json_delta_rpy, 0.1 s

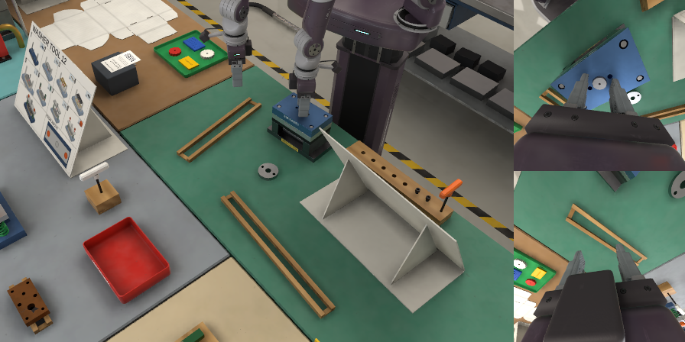R 396 -205 1032, 0 1 -100, 76 65 0, 60. L 354 7 982, 0 0 -100, 81 58 0, 40. Base. Camera 1385 559 1974, -55 -39 -74, -57 82 0

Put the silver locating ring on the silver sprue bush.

{"left": {"position": {"x": 2.2, "y": -0.2, "z": 4.2}}}
